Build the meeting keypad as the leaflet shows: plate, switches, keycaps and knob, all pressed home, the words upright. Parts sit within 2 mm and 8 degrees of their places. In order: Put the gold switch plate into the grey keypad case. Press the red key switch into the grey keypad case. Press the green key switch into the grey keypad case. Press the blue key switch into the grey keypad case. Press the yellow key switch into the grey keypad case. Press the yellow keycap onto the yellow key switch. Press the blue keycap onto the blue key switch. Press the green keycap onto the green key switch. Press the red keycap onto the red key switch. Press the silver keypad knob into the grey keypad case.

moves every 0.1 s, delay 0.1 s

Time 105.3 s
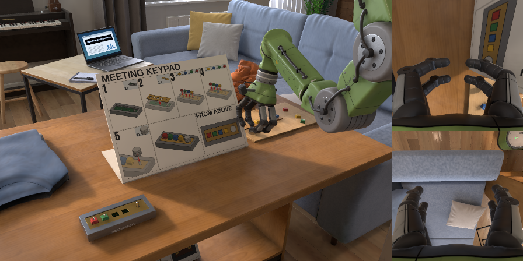C527 R734592618500600499415500447126t518426647i518574647m482574647r482426647e699540550 L546622493478597488449499586026t518521631i518479631m482479631r482521631e579577427

L536498534
L535499536
L534500538500500499500
L534501539
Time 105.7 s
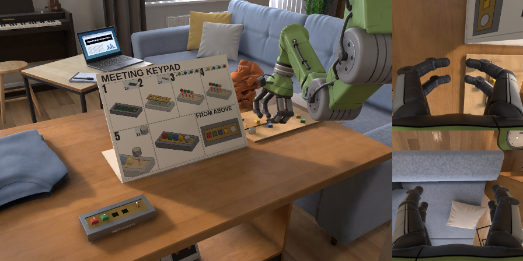C527 R734592618500600499415500447126t518426647i518574647m482574647r482426647e698540550 L561622508477597487449499586026t518521631i518479631m482479631r482521631e578576440

L534501538
L532500537501500500500
L528501536
L522503534
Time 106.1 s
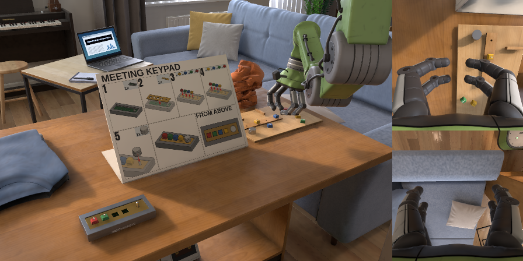C527 R734592618500600499415500447126t518426647i518574647m482574647r482426647e698541550 L574623524477596487448499586026t518521631i518479631m482479631r482521631e581574456

L512507536
L500513543
L490517542
L485519533
